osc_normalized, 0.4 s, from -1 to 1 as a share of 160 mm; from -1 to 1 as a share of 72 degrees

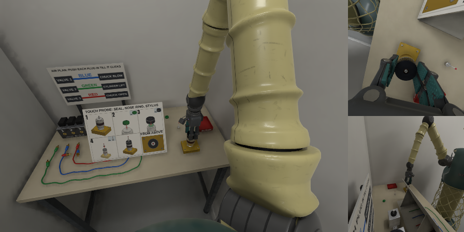R 498 -498 126, 0 1 -100, 91 -42 0, 48. Base. Head -40 40. Camera 116 -55 738, 59 -49 -64, -64 -77 0

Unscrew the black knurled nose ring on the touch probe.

[0.000, 0.000, 0.000, 0.001, 0.000, -0.040, -0.11, 0.000, 0.000, 0.000, 0.000, 0.000]
